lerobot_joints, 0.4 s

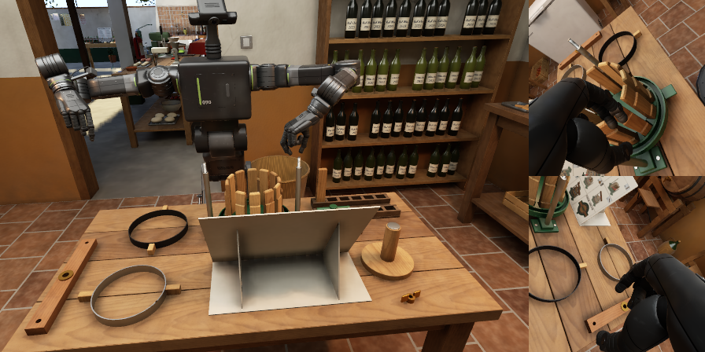R joints 54 82 -28 105 103 -79 -18, 410 -391 346, 0 0 -100, 77 64 0, 35, tips 14 12 124, 15 81 125, 7 44 74, -10 40 66, -22 39 60. L joints 105 67 -103 99 127 -68 -61, 426 269 263, -1 -1 -100, -8 100 -1, 24, tips 15 -27 124, 24 -66 126, 7 -66 125, -10 -40 66, -22 -39 60. Torso joints 297. Base. Camera 1398 84 664, -89 7 -45, 9 100 -2
{"right_j1.pos": 53.7, "right_j2.pos": 82.5, "right_j3.pos": -28.0, "right_j4.pos": 105.2, "right_j5.pos": 103.5, "right_j6.pos": -78.7, "right_j7.pos": -18.3, "right_grip.pos": 37, "right_thumb_x.pos": 14.4, "right_thumb_y.pos": 12.1, "right_thumb_z.pos": 124.4, "right_index_x.pos": 14.7, "right_index_y.pos": 81.4, "right_index_z.pos": 125.4, "right_middle_x.pos": 6.6, "right_middle_y.pos": 43.6, "right_middle_z.pos": 73.7, "right_ring_x.pos": -9.8, "right_ring_y.pos": 40.4, "right_ring_z.pos": 66.0, "right_little_x.pos": -21.6, "right_little_y.pos": 39.0, "right_little_z.pos": 59.9, "left_j1.pos": 104.9, "left_j2.pos": 66.8, "left_j3.pos": -102.5, "left_j4.pos": 98.5, "left_j5.pos": 127.4, "left_j6.pos": -68.2, "left_j7.pos": -61.3, "left_grip.pos": 25, "left_thumb_x.pos": 14.8, "left_thumb_y.pos": -27.5, "left_thumb_z.pos": 124.3, "left_index_x.pos": 24.1, "left_index_y.pos": -65.9, "left_index_z.pos": 125.7, "left_middle_x.pos": 6.7, "left_middle_y.pos": -66.2, "left_middle_z.pos": 125.5, "left_ring_x.pos": -10.0, "left_ring_y.pos": -40.0, "left_ring_z.pos": 66.1, "left_little_x.pos": -21.7, "left_little_y.pos": -39.3, "left_little_z.pos": 59.5, "t1.pos": 296.5, "forward.pos": 0.0, "left.pos": 0.0, "turn_left.pos": 0.0}

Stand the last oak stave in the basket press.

{"right_j1.pos": 53.7, "right_j2.pos": 82.5, "right_j3.pos": -28.0, "right_j4.pos": 105.2, "right_j5.pos": 103.5, "right_j6.pos": -78.7, "right_j7.pos": -18.3, "right_grip.pos": 36, "right_thumb_x.pos": 14.5, "right_thumb_y.pos": 12.1, "right_thumb_z.pos": 124.4, "right_index_x.pos": 14.7, "right_index_y.pos": 81.5, "right_index_z.pos": 125.4, "right_middle_x.pos": 6.6, "right_middle_y.pos": 43.7, "right_middle_z.pos": 73.8, "right_ring_x.pos": -9.8, "right_ring_y.pos": 39.9, "right_ring_z.pos": 65.6, "right_little_x.pos": -21.1, "right_little_y.pos": 39.3, "right_little_z.pos": 59.1, "left_j1.pos": 101.6, "left_j2.pos": 64.6, "left_j3.pos": -100.2, "left_j4.pos": 91.6, "left_j5.pos": 130.7, "left_j6.pos": -81.1, "left_j7.pos": -80.8, "left_grip.pos": 25, "left_thumb_x.pos": 14.7, "left_thumb_y.pos": -27.6, "left_thumb_z.pos": 124.3, "left_index_x.pos": 24.1, "left_index_y.pos": -66.7, "left_index_z.pos": 125.7, "left_middle_x.pos": 6.6, "left_middle_y.pos": -66.3, "left_middle_z.pos": 125.4, "left_ring_x.pos": -10.0, "left_ring_y.pos": -40.0, "left_ring_z.pos": 66.2, "left_little_x.pos": -21.3, "left_little_y.pos": -38.6, "left_little_z.pos": 59.0, "t1.pos": 296.5, "forward.pos": -0.1, "left.pos": 0.0, "turn_left.pos": 0.0}
